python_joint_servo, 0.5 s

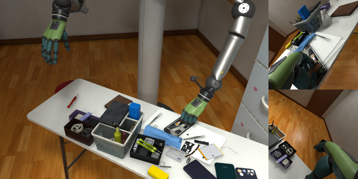R joints 33 24 -30 95 22 -78 24, 614 -177 337, 0 0 -100, 99 11 0, 96, tips 15 -12 123, 21 106 124, 4 106 125, -13 107 122, -28 104 102. L joints 33 48 -93 59 21 9 46, 430 357 5, 0 -3 -100, -86 52 -1, 3, tips 18 -33 106, 19 -59 107, 6 -43 74, -10 -40 66, -21 -39 59. Camera 1317 447 811, -75 -31 -59, -39 92 1
right.servo_j([0.567, 0.414, -0.517, 1.657, 0.383, -1.353, 0.413])
right.gripper.move(0.096)
right.move_thumb(0.015, -0.012, 0.123)
right.move_index(0.021, 0.106, 0.124)
right.move_middle(0.004, 0.106, 0.125)
right.move_ring(-0.013, 0.107, 0.122)
right.move_little(-0.028, 0.104, 0.102)
left.servo_j([0.574, 0.841, -1.628, 1.034, 0.366, 0.157, 0.795])
left.gripper.move(0.003)
left.move_thumb(0.018, -0.033, 0.106)
left.move_index(0.019, -0.059, 0.107)
left.move_middle(0.006, -0.043, 0.074)
left.move_ring(-0.010, -0.040, 0.066)
left.move_little(-0.021, -0.039, 0.059)

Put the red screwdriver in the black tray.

left.servo_j([0.626, 0.913, -1.663, 1.146, 0.366, 0.115, 0.817])
left.gripper.move(0.004)
left.move_thumb(0.018, -0.034, 0.106)
left.move_index(0.018, -0.060, 0.108)
